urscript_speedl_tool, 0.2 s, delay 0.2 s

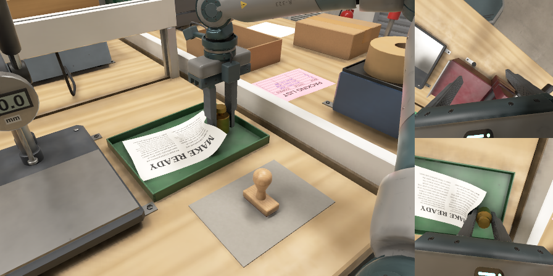R 18 383 603, 0 100 0, 80 0 59, 40. L -465 164 38, 0 100 0, -17 0 -99, 128. Camera 409, -2 57 82, 100 3 0

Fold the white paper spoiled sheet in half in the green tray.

speedl(in_tool([-0.019, -0.055, -0.008, 0.00, 0.00, 0.00]), a=5) # right
rq_move(206) # right
speedl(in_tool([0.000, 0.000, 0.000, 0.00, 0.00, 0.00]), a=5) # left
rq_move(0) # left
